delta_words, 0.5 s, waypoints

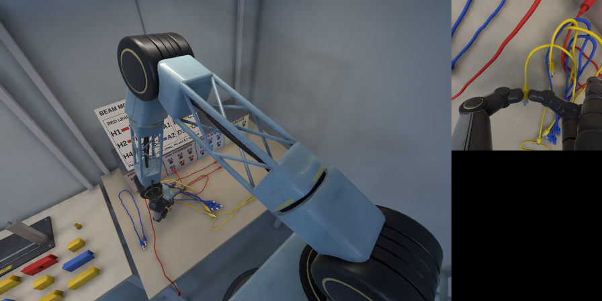R -279 905 442, 2 99 14, 35 -14 93, 6, tips 0 -18 158, 30 117 164, 0 12 160, -30 116 164. Camera 952, 0 75 67, 100 0 0

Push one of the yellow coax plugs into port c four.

R right 58 down 27 near 31 tipnear 1 ccw 6 tipright 5 close 6t500507496i500500500m500489494r500495504
